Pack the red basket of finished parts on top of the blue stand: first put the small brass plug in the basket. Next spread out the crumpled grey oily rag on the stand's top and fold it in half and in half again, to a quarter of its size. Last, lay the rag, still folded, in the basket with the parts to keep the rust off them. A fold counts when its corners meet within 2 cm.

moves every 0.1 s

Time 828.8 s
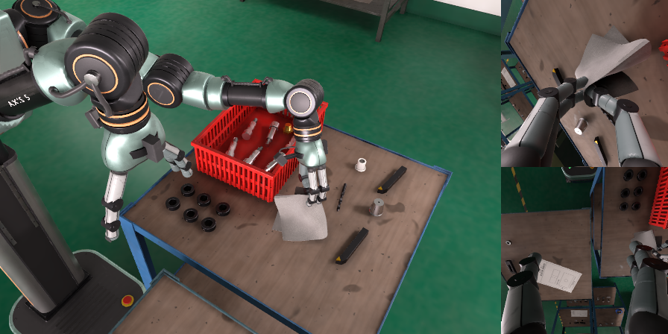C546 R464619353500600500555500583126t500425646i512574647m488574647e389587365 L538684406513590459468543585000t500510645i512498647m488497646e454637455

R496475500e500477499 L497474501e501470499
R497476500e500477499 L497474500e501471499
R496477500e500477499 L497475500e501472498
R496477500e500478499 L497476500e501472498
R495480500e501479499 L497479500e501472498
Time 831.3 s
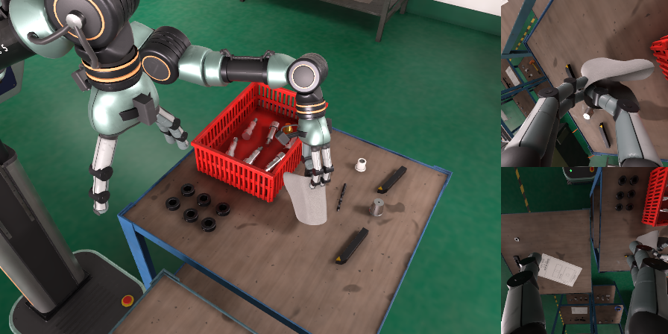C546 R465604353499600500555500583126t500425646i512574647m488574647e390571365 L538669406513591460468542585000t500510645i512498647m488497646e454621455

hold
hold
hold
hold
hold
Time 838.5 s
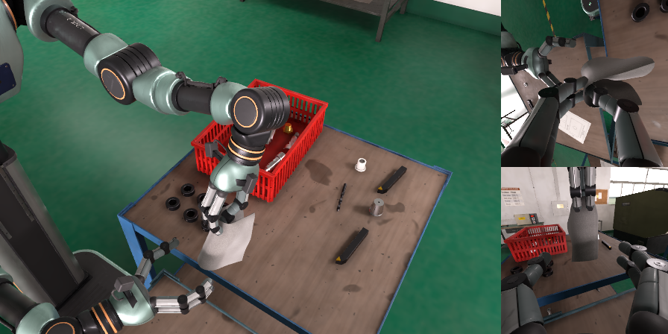C546 R473673356578501562562500422100t500441646i512558646m488558646e358663359 L487654367468591475572541557000t500510645i512498647m488497646e443615429

R505501506501498500500t500507500i500494500m500494500 L496500501500502500500
R512503512501496500500 L494501501500505500500
R517503516501495499500 L494501501500506500500
R517502516500496500500t500502500i500497500m500497500 L495501502500506499500
R516500517500497500500 L494501502500505499500
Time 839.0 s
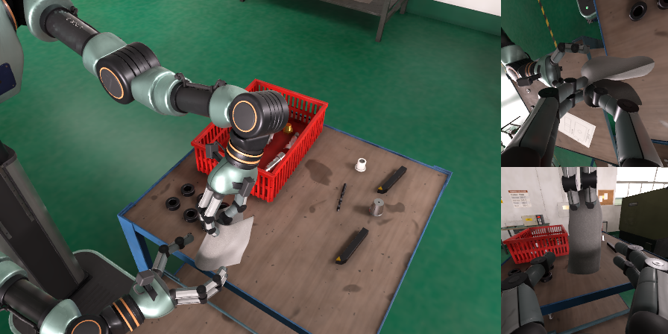C546 R479675361574499567567501426087t500447646i512552646m488552646e366656357 L486655366466591477576541551000t500510645i512498647m488497646e442614428

R515499517t500498500i500498500m500498500 L493501501500505500500
R514499516t500506501i500493501m500493501
R512499513t500501500i500498500m500498500
R506498508i500501500m500501500
hold
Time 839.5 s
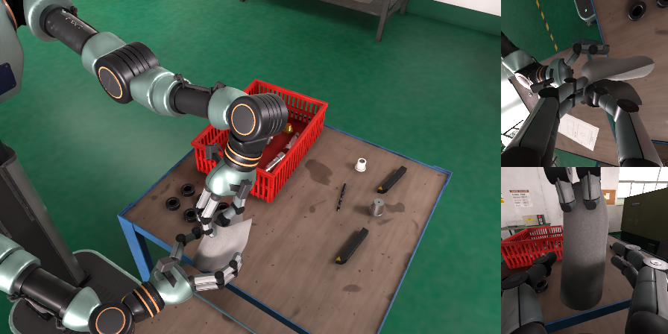C546 R486675368573499568568500427082t500449646i512548647m488548647e373649357 L485656366465591479578541548000t500510645i512498647m488497646e442613427

hold
hold
hold
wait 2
R497499500
hold
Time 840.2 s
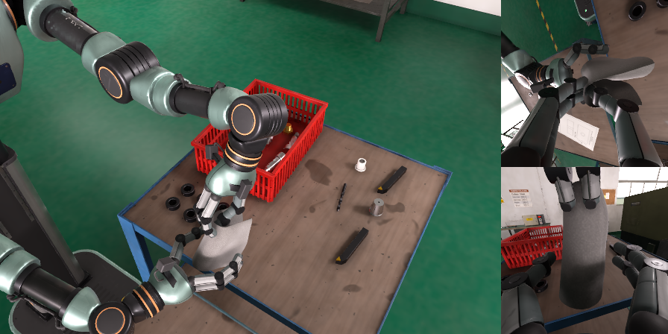C546 R486675368574499568568500426085t500448646i512550647m488550647e373649358 L485656366465591479578541548000t500510645i512498647m488497646e442613427

hold
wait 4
Rt500505500i500495500m500495500
hold
Ri500495500m500495500
Rt500502500i500495500m500495500
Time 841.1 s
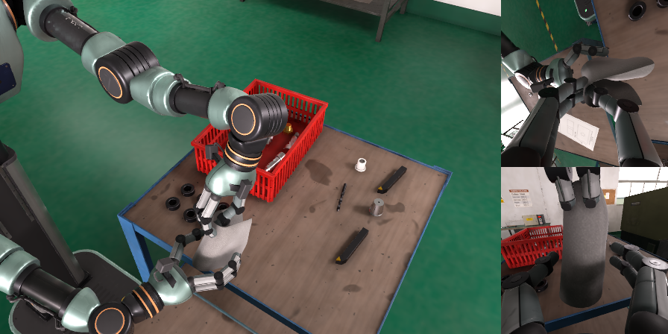C546 R486675368574499568568500426077t500452646i512546646m488546646e373649358 L485656366465591479578541548000t500510645i512498647m488497646e442613427

Rt500502500i500495500m500495500
Ri500495500m500495500
Rt500503500i500495500m500495500
Rt500503500i500495500m500495500
Rt500504500i500495500m500495500
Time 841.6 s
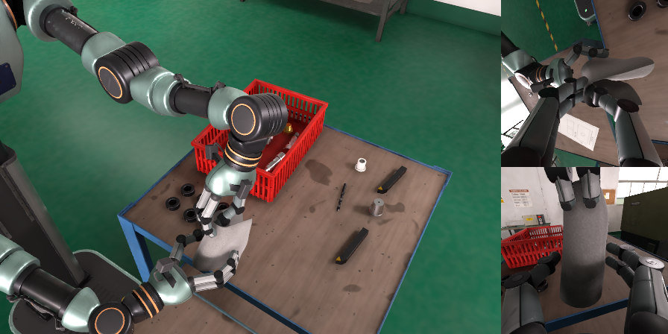C546 R486675368574499568568500426066t500456646i512539646m488539646e373649358 L485656366465591479578541548000t500510645i512498647m488497646e442613427

Rt500505500i500495500m500495500
Rt500505500i500495500m500495500
Rt500505500i500495500m500495500
Rt500505500i500495500m500495500
Rt500505500i500495500m500495500
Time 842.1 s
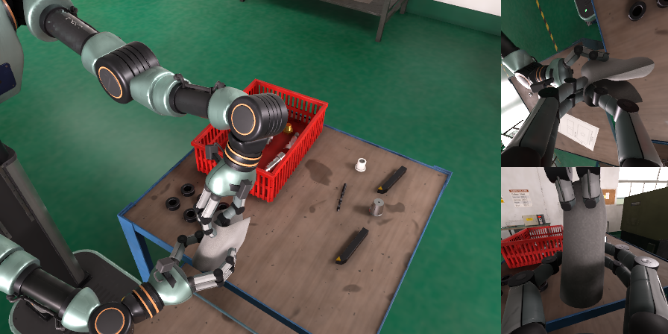C546 R486675368574499568568500426053t500462646i512533647m488533647e373649358 L485656366465591479578541548000t500510645i512498647m488497646e442613427

Rt500505500i500495500m500495500
Rt500505500i500495500m500495500
Rt500505500i500495500m500495500
Rt500505500i500495500m500495500
Rt500505500i500495500m500495500
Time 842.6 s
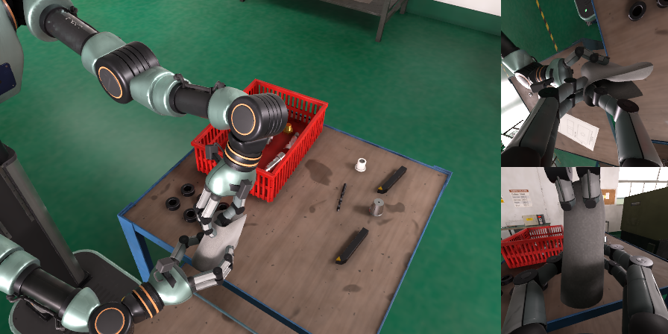C546 R486675368574499568568500426037t500470646i512525647m488525647e373649358 L485656366465591479578541548000t500510645i512498647m488497646e442613427

Rt500506500i500495500m500495500
Rt500506500i500495500m500495500
Rt500506500i500495500m500495500
Rt500506500i500495500m500495500
Rt500506500i500495500m500495500
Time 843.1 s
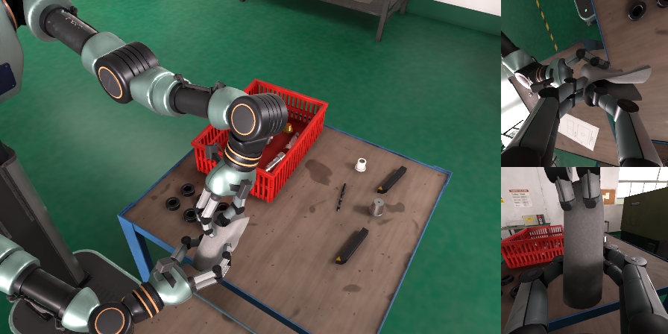C546 R486675368574499568568500426023t500478646i512519647m488518647e373649358 L485656366465591479578541548000t500510645i512498647m488497646e442613427

Rt500506500i500495500m500495500
Rt500506500i500495500m500495500
Rt500506500i500495500m500495500
Rt500506500i500495500m500495500
Rt500506500i500495500m500495500
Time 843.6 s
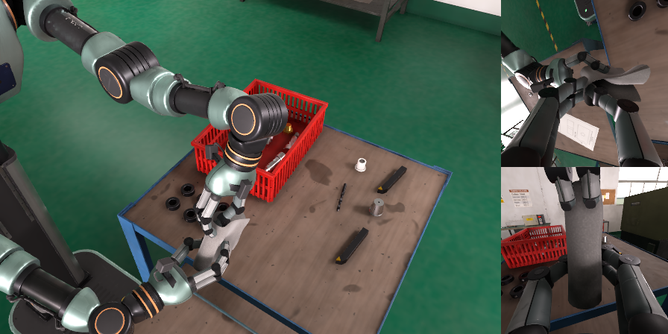C546 R486675368574499568568500426006t500487646i512511647m488511647e373649358 L485656366465591479578541548000t500510645i512498647m488497646e442613427

Rt500506500i500495500m500495500
R498498501t500506500i500494500m500494500
Rt500507499i500493499m500494499
Rt500502499i500492499m500492499
Ri500491498m500496498
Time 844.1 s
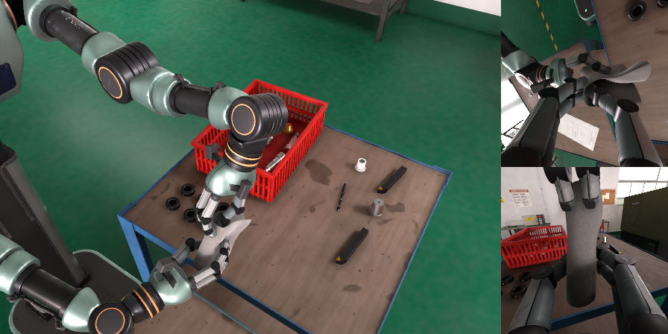C546 R486675368574499568568500426004t500488648i512508649m488509648e373649357 L485656366465591479578541548000t500510645i512498647m488497646e442613427

Rt500510496i500493497m500493497
Rt500516493i500491495m500490495
Rt500520491i500488493m500487494
hold
Ri500487494
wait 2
Rt500517493i500488495m500488495
Rt500508496i500497497m500496497
Rt500495498i500508499m500508499
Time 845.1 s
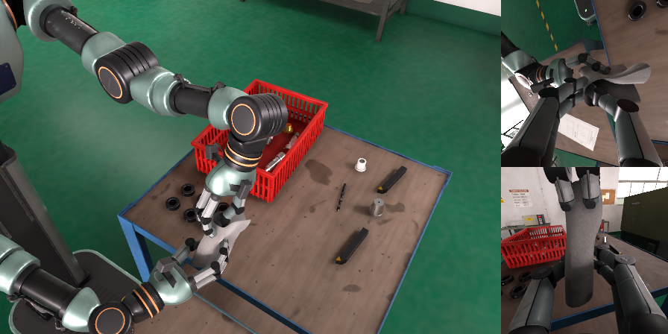C546 R486675368574499568568500426002t500489647i512508648m488509648e373649357 L485656366465591479578541548000t500510645i512498647m488497646e442613427

Rt500488499i500513499m500513499
Rt500487499i500514499m500513499
Ri500509500
Rt500497500i500504500m500504500
Rm500501500
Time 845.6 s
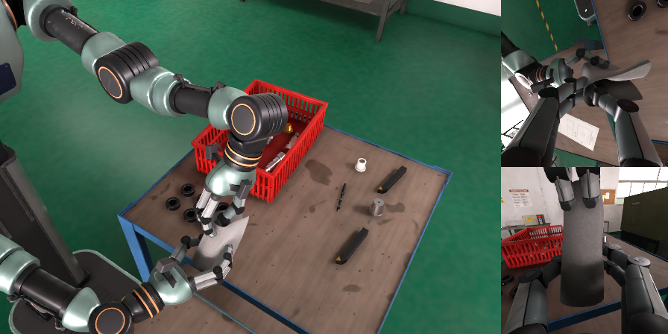C546 R486675368574499568568500426029t500476645i512522646m488522646e373649357 L485656366465591479578541548000t500510645i512498647m488497646e442613427

hold
hold
hold
R499498502 L496499501
R500498503 L495499500
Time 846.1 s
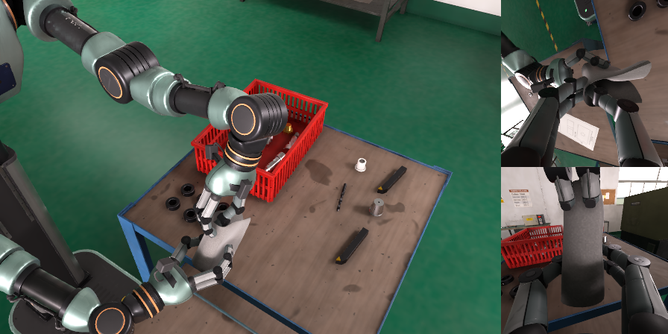C546 R486675368574499568568500426028t500477646i512522646m488523646e373649357 L485656366465591479578541548000t500510645i512498647m488497646e442614427

R500497504 L494499499
R500497504 L494499499
R500498503 L494499499
R500498503 L495499499
hold
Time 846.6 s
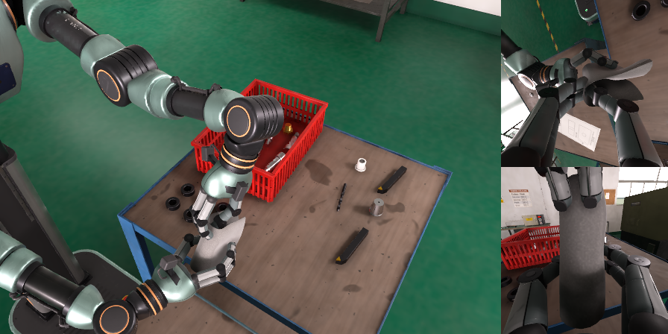C546 R488675369574499568568500426028t500477646i512522646m488523646e375647357 L483656365465591479578541548000t500510645i512498647m488497646e441615427

hold
hold
hold
hold
hold
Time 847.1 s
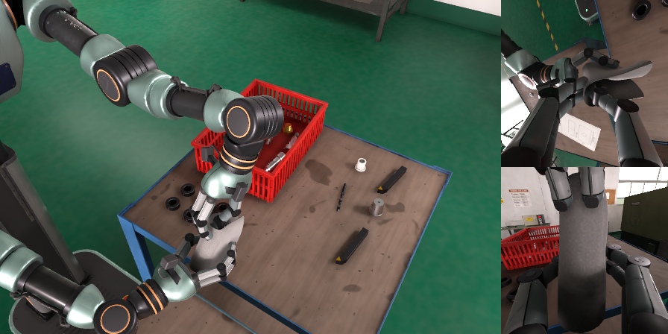C546 R488675369574499568568500426028t500477646i512522646m488523646e375647357 L483656365465591479578541548000t500510645i512498647m488497646e441615427

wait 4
Rt500505500i500496500m500496500
hold
Rt500505500i500496500m500496500
Rt500505500i500496500m500496500
Rt500505500i500496500m500496500
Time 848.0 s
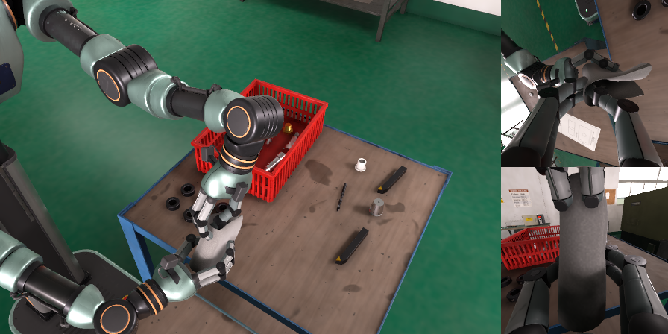C546 R488675369574499568568500426017t500483646i512517646m488518646e375647357 L483656365465591479578541548000t500510645i512498647m488497646e441615427

Rt500505500i500496500m500496500
Rt500505500i500496500m500496500
Rt500505500i500496500m500496500
Rt500505500i500496500m500496500
Rt500505500i500495500m500495500
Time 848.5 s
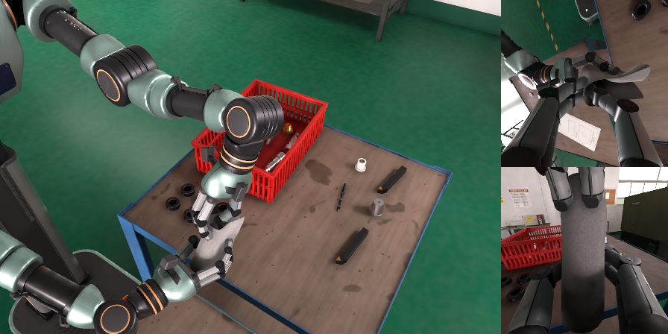C546 R488675369574499568568500426005t500490646i512512646m488513646e375647357 L483656365465591479578541548000t500510645i512498647m488497646e441615427

Rt500506500i500495500m500495500
R497498502t500506500i500495500m500495500
Rt500502499i500493499m500494499
Ri500492499m500492499
Ri500491499m500492499
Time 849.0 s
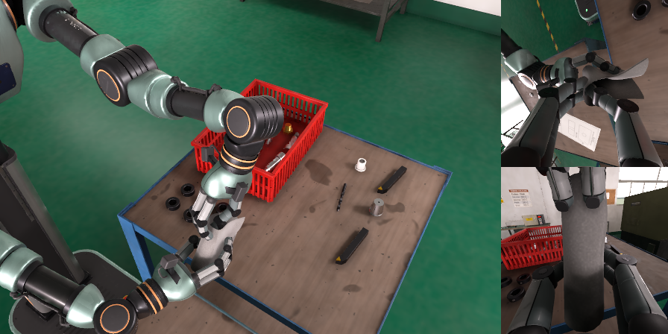C546 R488675369574499568568500426003t500489647i512510648m488510648e375648358 L483656365465591479578541548000t500510645i512498647m488497646e441615427

Ri500491498m500492498
Ri500496498m500491498
Rt500510496i500493497m500493497
Rt500515494i500489495m500490495
Rt500519491i500485493m500487493
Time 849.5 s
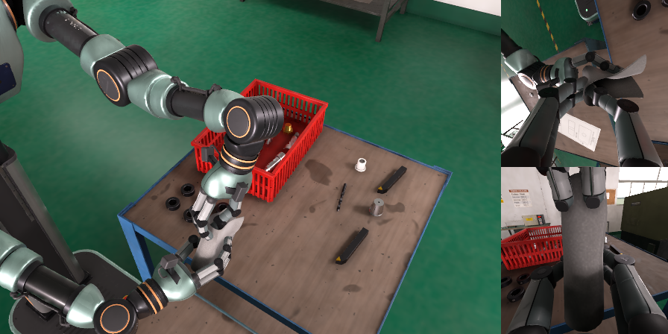C546 R488675369574499568568500426002t500488647i512508648m488507648e375648358 L483656365465591479578541548000t500510645i512498647m488497646e441615427

hold
hold
hold
R497498501503500503500 L499499500498500499500
R497498501507500507500 L501499498497500497500
R497498501510500510500 L503500496497500497500
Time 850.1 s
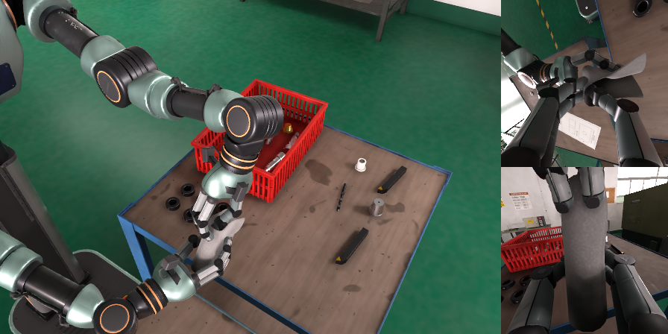C546 R488675369574500568568504426002t500489647i512508648m488507648e374648358 L483656364466591477578541547000t500510645i512498647m488497646e441616427

R497498502512500511500 L504501494497500496500
R497498502514500512500 L505502493496500496500
R497498502515500513500 L505504493495500496500
R497498502516500515500 L505504493495500496500
R497498503516500515500 L505505494495500495500
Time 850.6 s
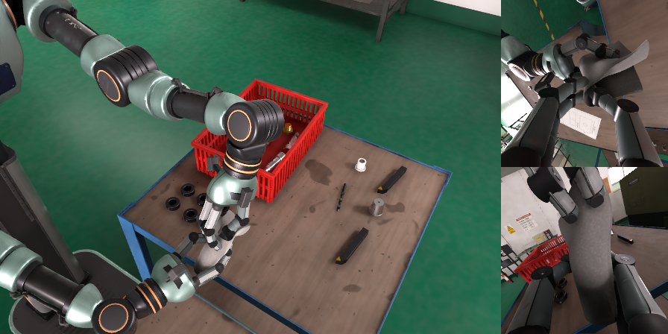C546 R487675369574500567562539432002t500489647i512509648m488507647e374649358 L487658360472592471581539545000t500510645i512498647m488497646e441615427

R497499503517500515500 L504506494495500495500
R497499503517500515500 L504507494495500496500
R497499503516499515500 L504507494495500496500
R496499503515499515500 L503508495496500496500
R496499503514499513500 L502507496496500496500
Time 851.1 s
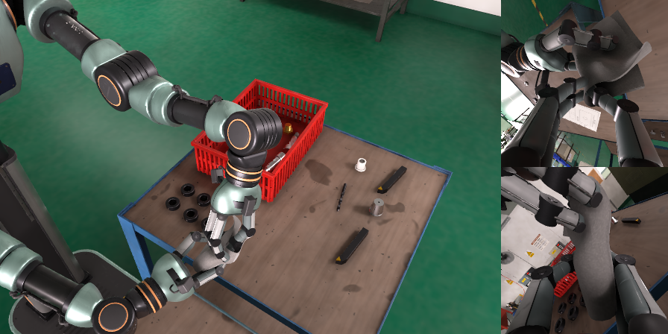C546 R487675369574500567549569447002t500489647i512509648m488507647e373649359 L490662357478591465583536542000t500510645i512497647m488497646e441618427

R496499504513500512500 L501506496
R497498504511500510500 L501506497497500497500
R497499504510500509500 L500505497
R497498504506499505500 L499503498498501498500
hold
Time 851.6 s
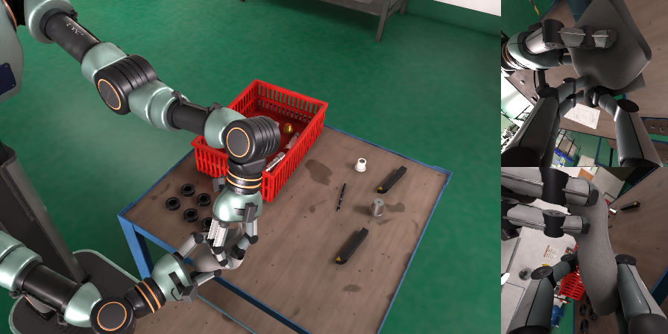C546 R487675369574500567534587463002t500489647i512510649m488507647e373650359 L492666356481591462584535541000t500510645i512497647m488498646e440621428

hold
hold
L497499502500500500500
hold
L498498501
hold
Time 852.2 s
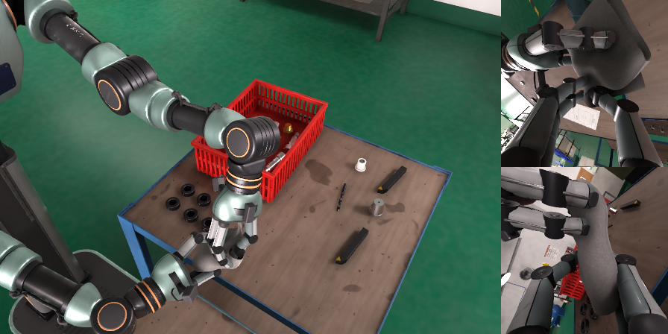C546 R487675370574500567533587463002t500489646i512510649m488507647e373650359 L492666356481591462584535541000t500510645i512497647m488497646e440621428

hold
Lt500485492i500511494m500508495
Lt500501497i500495498m500493499
Lt500514500i500481500m500480501
L498499500t500517501i500479500m500478501
Rm500487494 Lt500517502i500481501m500481501
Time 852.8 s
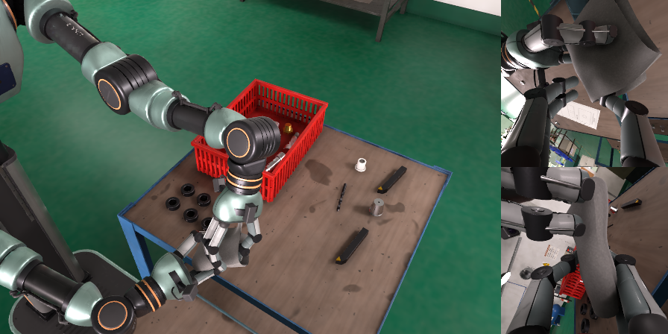C546 R487675370574500568534587464002t500489647i512509648m488507647e373650359 L492666356481591462585535541025t500522645i512480646m488480647e440620428

Lt500508501i500491500m500491500
Lt500502500m500497500
Lt500499500
hold
L498498502
L499491504499500499500
L501482507
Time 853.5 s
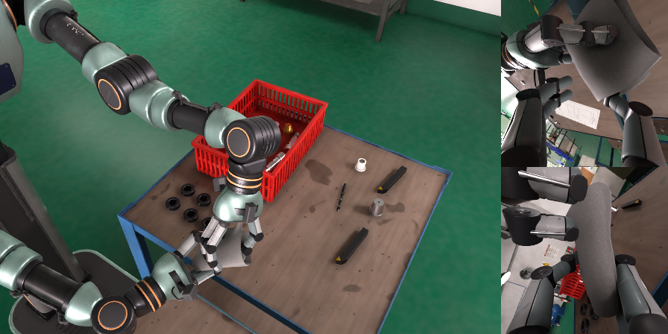C546 R487675370574500568534587463002t500489647i512509648m488507647e373650359 L492665356482590462585535540034t500526646i512475646m488474647e440621428

L502476510
L502475511
R498498501505500504500 L500480510500498501500
R498499500510500509500 L498486508500494501500
R498499500513500512500 L496491507500489502500
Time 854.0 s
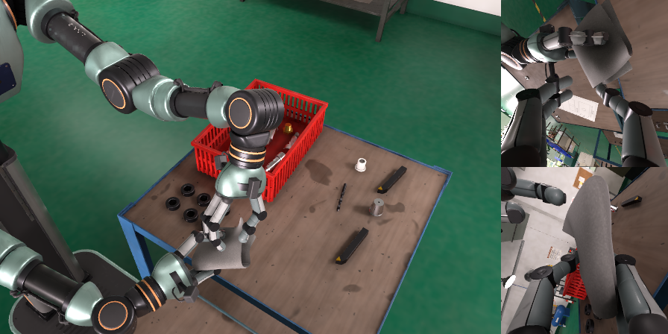C546 R487675370574500568529591469002t500489647i512509648m488507647e373650359 L493655360483590460583535543034t500526646i512475646m488474647e441622430

R498498500514500513500 L495494506500484502500
R498498500514500513500 L495495505501482502500
R498498500514500512500 L494495504501481502500
R498498500514500512500 L495494505501481502500
R498498500514500513500 L495495505500481503500
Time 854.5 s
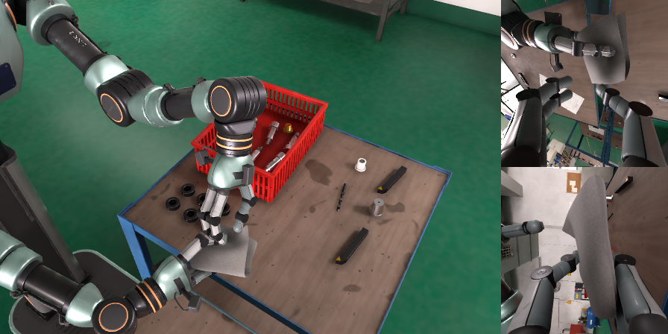C546 R487675370574499568507600494002t500489647i512509648m488507647e374649359 L492653363493590457564537567034t500526646i512475646m488474647e437632431

R498498501513500513500 L495495505500482502500
R498499501513500513500 L494496505501481502500
R498499501513500512500 L494496505501481502500
R498498500514500512500 L493496505501481503500
R498498500514500513500 L494496505501481502500
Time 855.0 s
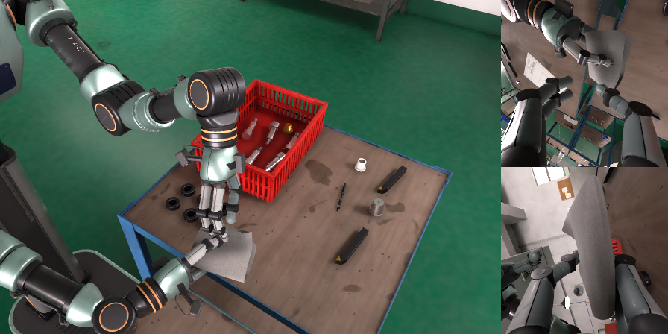C546 R487675370574500568485597517002t500489647i512509648m488507647e374649358 L490651365503590458537538585034t500526646i512475646m488474647e432638431

R498498500514500513500 L494497505501481502500
R498498500514500513500 L494497505500482502500
R498498500514500512500 L495498506500482503500
R498497500509500508500 L494498507498482503500
R498498501504500503500 L493499509496482504500
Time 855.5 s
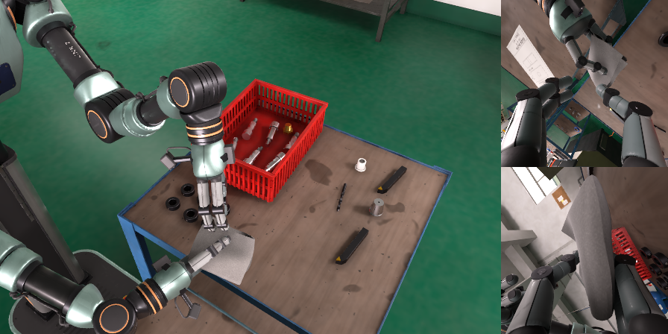C546 R487675369574499568465585539002t500489647i512509648m488507647e374648358 L488650368513591460505540592034t500526646i512475646m488474647e428643430

L493500510495483505500
R497498501500500500500 L493502511494483505500
L493503511494482505500
L493503511494483505500
L493502511494483505500
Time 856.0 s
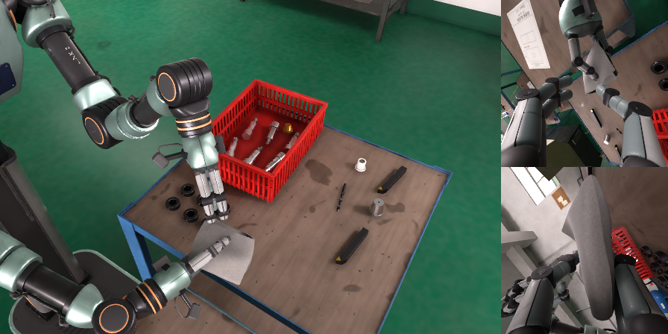C546 R487675369574499568465585539002t500489647i512509648m488507647e374648358 L485651373518588456474548584034t500526646i512475646m488474647e423650433

L492503511494483505500
L493503510495483504500
R498498501 L493504510495482505500
L493503511494482505500
L492503511494483505500
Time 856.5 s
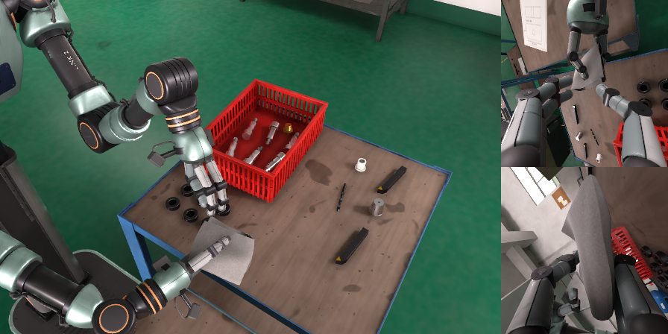C546 R487675369574499568465585539002t500489647i512509648m488507647e374648358 L483653378525585454448552568034t500526646i512475646m488474647e417657437

L494502507496489503500
L497501503499495501500
hold
hold
L499498500500500500500
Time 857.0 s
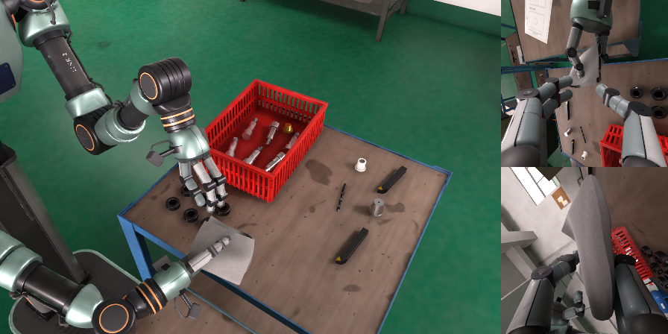C546 R487675369574499568465585539002t500489647i512509648m488507647e374648358 L481654380528584454438553558034t500526646i512475646m488474647e415659437

hold
L498502502498501498500
L496510504494503494500
L494517505490504490500
L494519505488505488500
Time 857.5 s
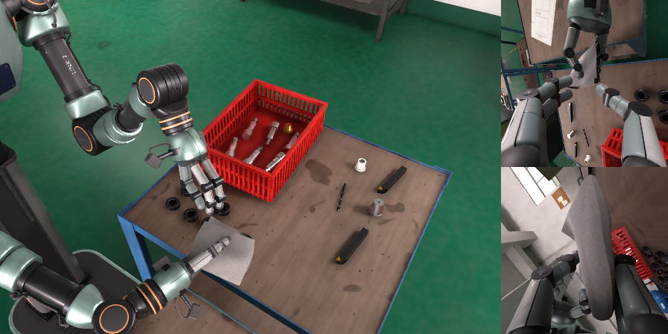C546 R487675369574499568465585539002t500489647i512509648m488507647e374648358 L480658381532578447444561555034t500526646i512475646m488474647e410664443

L496518503490504489500
L499516500493503493500
L502514496496502496500
L505511493
L506510491
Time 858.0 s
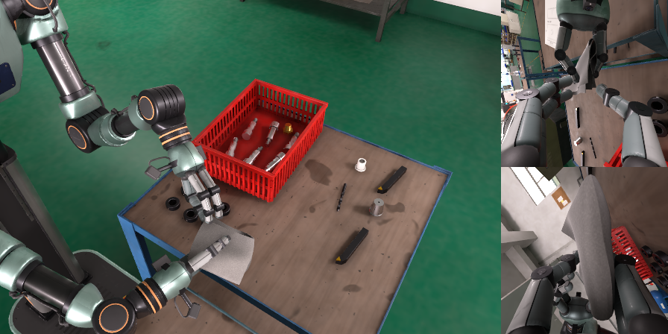C546 R487675369574499568465585539002t500489647i512509648m488507647e374648358 L481665380538568437454573551034t500526646i512475646m488474647e402671451

L506507491
L504505494
L502502497
hold
hold
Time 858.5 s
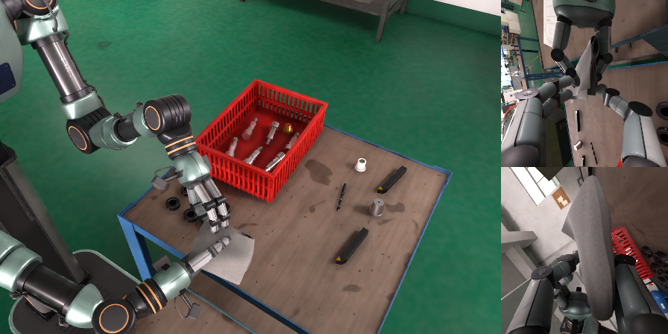C546 R487675369574499568465585539002t500489647i512509648m488507647e374648358 L483669377538568437454573551034t500526646i512475646m488474647e403670450

hold
hold
hold
L500499499
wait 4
Lt500495500i500505500m500505500
hold
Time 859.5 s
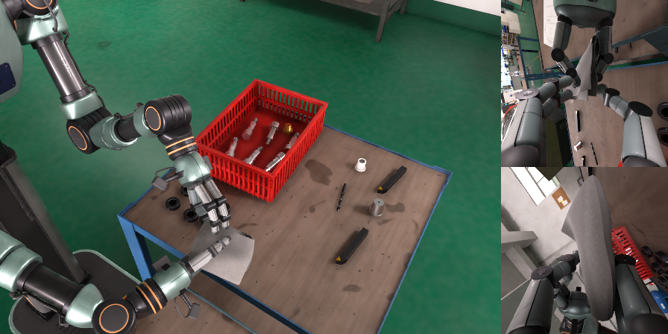C546 R487675369574499568465585539002t500489647i512509648m488507647e374648358 L484669376538568437454573551033t500526646i512475646m488475647e403670450

Lt500494500m500505500
Lt500494500i500505500m500505500
Lt500494500i500505500m500505500
Lt500494499m500505500
Lt500494499i500505500m500505500
